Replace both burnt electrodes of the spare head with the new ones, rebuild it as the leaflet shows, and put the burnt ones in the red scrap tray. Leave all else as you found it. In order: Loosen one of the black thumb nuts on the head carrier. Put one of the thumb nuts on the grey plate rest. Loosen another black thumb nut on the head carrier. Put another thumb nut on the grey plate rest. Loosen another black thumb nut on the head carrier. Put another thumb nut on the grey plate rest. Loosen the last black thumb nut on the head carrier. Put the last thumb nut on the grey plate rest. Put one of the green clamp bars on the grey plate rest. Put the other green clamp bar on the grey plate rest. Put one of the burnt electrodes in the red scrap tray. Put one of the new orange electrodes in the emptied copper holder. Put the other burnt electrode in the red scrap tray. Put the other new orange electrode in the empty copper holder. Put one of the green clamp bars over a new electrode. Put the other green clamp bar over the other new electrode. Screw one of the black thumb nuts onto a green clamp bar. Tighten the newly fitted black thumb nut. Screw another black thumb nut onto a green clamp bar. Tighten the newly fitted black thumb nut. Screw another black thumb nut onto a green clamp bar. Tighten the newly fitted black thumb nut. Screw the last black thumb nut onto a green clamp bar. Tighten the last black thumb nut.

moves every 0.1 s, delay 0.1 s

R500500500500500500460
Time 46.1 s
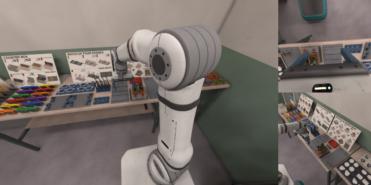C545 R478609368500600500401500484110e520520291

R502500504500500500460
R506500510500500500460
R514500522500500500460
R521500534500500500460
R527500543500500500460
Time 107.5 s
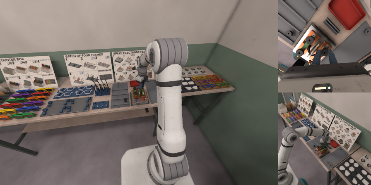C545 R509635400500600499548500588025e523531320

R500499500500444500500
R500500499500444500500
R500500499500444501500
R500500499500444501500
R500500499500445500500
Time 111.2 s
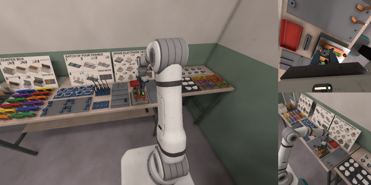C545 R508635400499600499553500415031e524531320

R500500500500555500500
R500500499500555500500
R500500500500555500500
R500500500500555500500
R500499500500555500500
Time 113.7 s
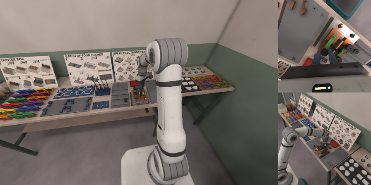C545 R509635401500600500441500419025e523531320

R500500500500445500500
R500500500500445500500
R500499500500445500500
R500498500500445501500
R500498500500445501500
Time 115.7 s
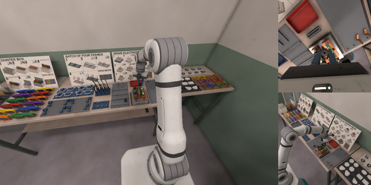C545 R503627402499600499590500456025e522530319

R459498511500551500500
R459501510500551500500
R460504509500551500500
R465510508500551500500
R471516507500551500500
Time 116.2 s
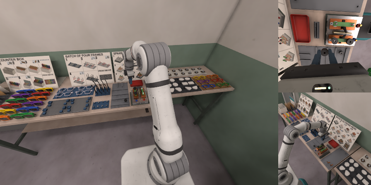C545 R482627408500600500518500402025e512536325

R478522506500551500500
R482526504500552500500
R487531503500552500500
R491534502501549500500
R495531501501542500500
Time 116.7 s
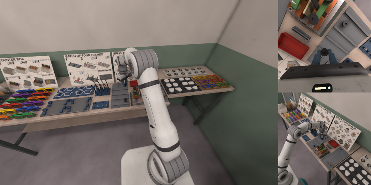C545 R471639411500600500431500428025e505544332

R498526500500532501500
R500519500500518501500
R501514500500507500500
R500506500
hold
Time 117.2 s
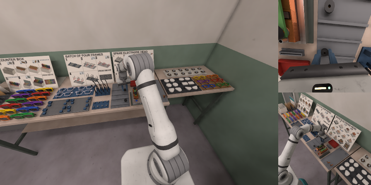C545 R470652411500600500405500469025e503548336

R500500500
hold
R500500500500500500514
R500500500500500500509
hold
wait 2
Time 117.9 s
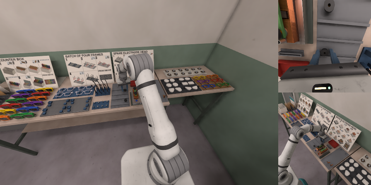C545 R469653411500600500405500469034e503549336

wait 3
R500492500
R500484500500502500500
R501478500500515500500
R501476499500530500500
R502474498500542500500
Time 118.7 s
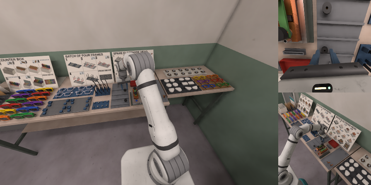C545 R470647411500600500403500477034e503547335

R504471497500549500500
R507472497500552500500
R509474496500552500500
R512478494499552500500
R514481493499553500500
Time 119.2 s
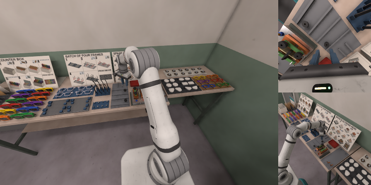C545 R473633409500600500420500561034e507541329

R518486491500553500500
R522490489500552499500
R527495487500552499500
R528500486500553500500
R527504486500553500500
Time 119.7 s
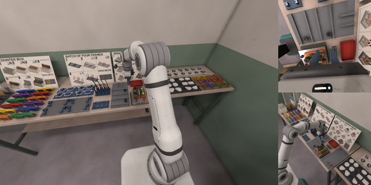C545 R483626404501600500505500600034e513534322

R523507488499551500500
R517512492500547500500
R510515494500540499500
R505516497500524499500
R502515499500508500479
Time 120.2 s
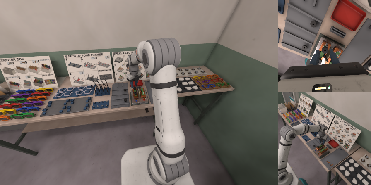C545 R493630398500600500577500564034e517531318

R501509500
hold
hold
hold
hold
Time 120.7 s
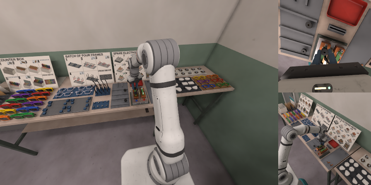C545 R494635398500600499585500553024e517532320

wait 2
R500499500500477500500
R500499500500454500500
R500499500500445500500
R499499500500445500500
R499499500500444500500
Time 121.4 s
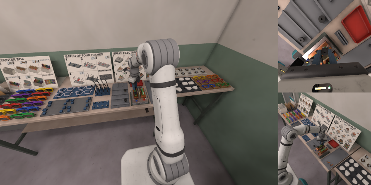C545 R494635398500600499537500593023e517532320

R499499500500444500500
R499499499500445500500
R499499499500445500500
R499499499500444500500
R500499499500444500500
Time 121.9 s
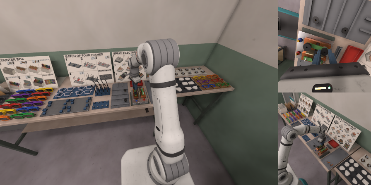C545 R494635398501600500440500580023e517532320

R500500499500444500500
R500500499500444500500
R500500499499445500500
R500500499499445500500
R500500499500444500500
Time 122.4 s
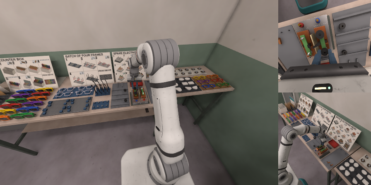C545 R494635399500600501400500500023e517532320

R500500499500444500500
R500500499500445500500
R500500499500445500500
R501500499500444500500
R501500499500444500500
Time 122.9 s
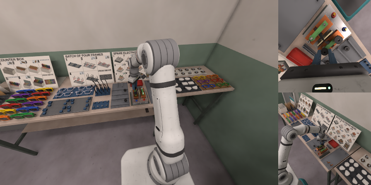C545 R493635399499600500458500409023e517532320

R501500499500444500500
R501500499500444500500
R501500500500445500500
R501500500500445500500
R501500500500444500500
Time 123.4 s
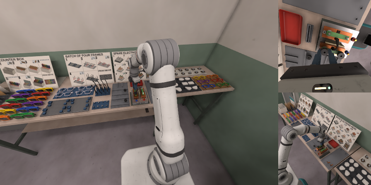C545 R493635398499600500556500417023e517532320

R501500500500444500500
R500500500500445500500
R500500500500448500515
R500500501500467500507
R500500501500488500500
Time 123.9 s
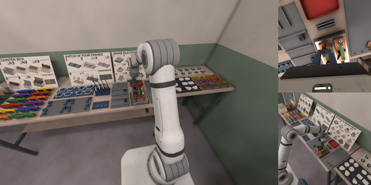C545 R493635398500600499600500499024e517532320

hold
hold
hold
R500499500500523500500
R500499499500546500500
R500500499500555500500
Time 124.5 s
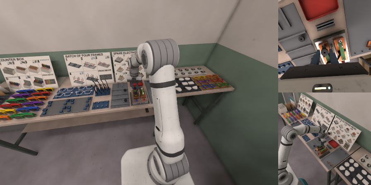C545 R493635398500600499598500481030e517532320

R500500500500555500500
R500500500500555500500
R500500500500556500500
R500500500500556500500
R500500500500555500500
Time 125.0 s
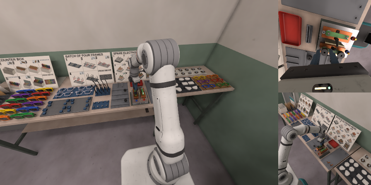C545 R493635399499600500535500406030e517532320

R500500500500555500500
R500499499499556500500
R500500499499556500500
R500500500500555499500
R500500500500555499500
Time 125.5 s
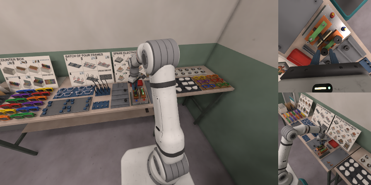C545 R493635399499600500438499422030e517532320

R500499500500556500500
R501500500500556500500
R500500500500556500500
R500500500500555500500
R500499500500555500500
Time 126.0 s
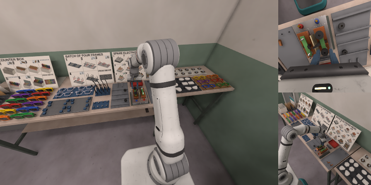C545 R494635399500600500401500513030e517532320

R500499500500556500500
R500500500500556500500
R500500500500555500500
R500500499500555500500
R500500499500556500500
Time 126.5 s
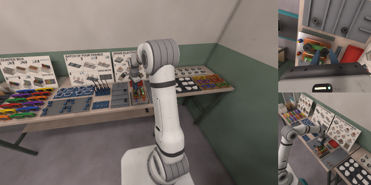C545 R494635398500600500451500587030e517532320

R500500500500556500500
R500500500500555500500
R500500500500555500500
R500500500500556499500
R501500500500552499490
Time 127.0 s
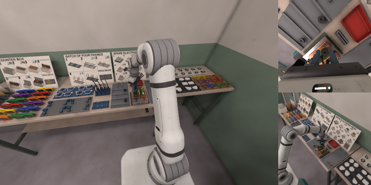C545 R494635398500600499558501582030e517532320

R500500500500533500500
hold
hold
hold
hold
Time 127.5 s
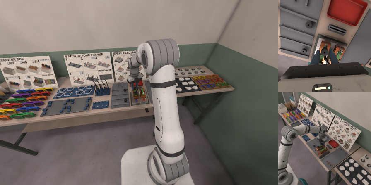C545 R494635398500600499585500553030e517532320

hold
hold
R500499500500496500495
R500499500500477500500
R500499500500457500500
R500499500500447500500
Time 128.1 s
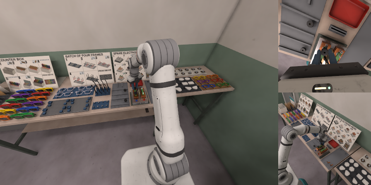C545 R494635398500600499581500558025e517532320

R500499500500445500500
R500499500500444500500
R500500500500444501500
R500500499500445501500
R500500499500445500500
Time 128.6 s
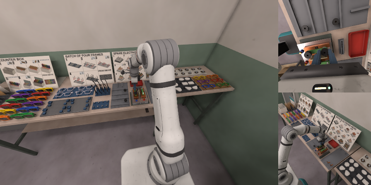C545 R494635398500600500486500599025e517532320

R500500499500444500500
R500500499500444500500
R500500499500444500500
R500500499500444500500
R500500499500445500500
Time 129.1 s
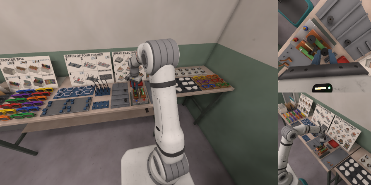C545 R494635399500600500408500539025e517532320

R500500499500445500500
R500499499500444500500
R500499499499444500500
R500499499499445500500
R500499499500445501500
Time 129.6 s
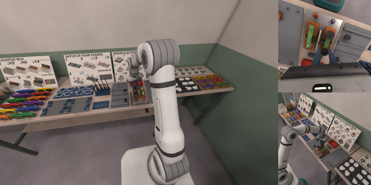C545 R494635399500600500419500442025e517532320

R500499499500444501500
R500499499500444500500
R500499500500444500500
R500499500500444500500
R500499500500445500500
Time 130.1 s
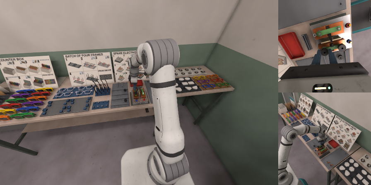C545 R493635399499600500498500400025e517532320

R500499500500445500500
R500499500500444500500
R500499500500444500500
R500499500500445501500
R500499499500448501515
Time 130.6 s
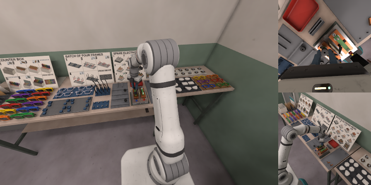C545 R493635398500600499589500455025e517532320

R500499499500467500506
R500500499500488500500
hold
hold
hold
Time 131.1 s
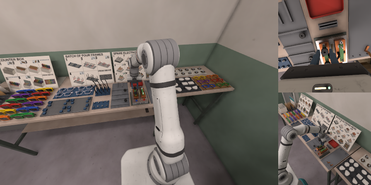C545 R493635398500600499600500503031e517532320

R500499500500523500500
R500499500500546500500
R500500500500555500500
R500500500500555500500
R500500500500555499500
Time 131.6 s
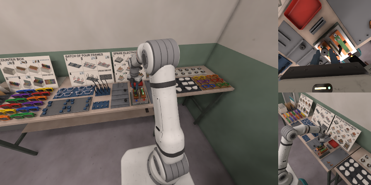C545 R493635398499600499583500444031e517532320

R501500500500555499500
R500500500500556500500
R500500500500556500500
R500499500500556500500
R500499500500555500500
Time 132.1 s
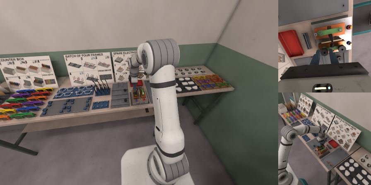C545 R493635399500600500494500400031e517532320

R500500500500555500500
R500500500499556500500
R500500500499556500500
R500500500500555500500
R500500499500555500500
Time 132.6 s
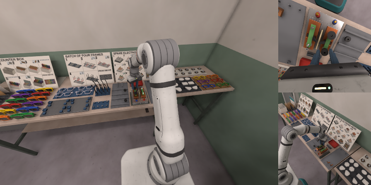C545 R494635399500600500412500453031e517532320

R500500499500556500500
R500500500500556500500
R500499500500555500500
R500499500500555500500
R500500500500556500500
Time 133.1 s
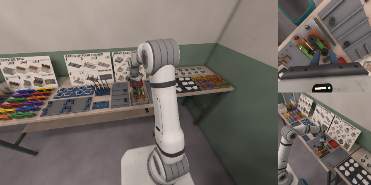C545 R494635398500600500414500551031e517532320

R500500500500556500500
R500500500499555500500
R501500500499555500500
R501500500500556499500
R500500500500556499500
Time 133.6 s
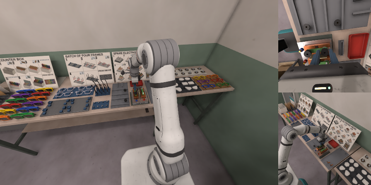C545 R494635398500600499500501600031e517532320

R499499499500555500500
R500500500500555500500
R500500500500552500490
R500500500500533500500
R500499500500512500500
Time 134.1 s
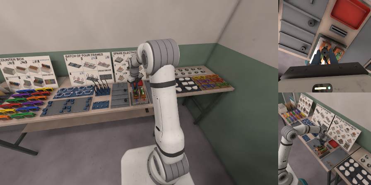C545 R494635398500600499582501557026e517532320

hold
R500499500500496500500
R500499499500477500494
R500499499501457500500
R500499499501447500500
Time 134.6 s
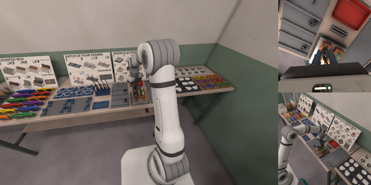C545 R494635398500600499571501571025e517532320

R500499499500444500500
R500499499500444500500
R500499499500445500500
R500500499500445500500
R500500499500444500500
